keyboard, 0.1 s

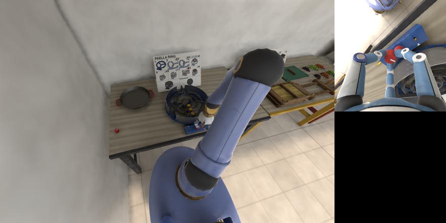R 234 717 400, 1 100 0, -53 1 85, 24, tips 0 -19 146, 17 10 145, -18 10 146. Base. Camera 809, 0 81 59, 100 0 0

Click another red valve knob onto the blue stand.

> a17 f5 w1 e4 x15
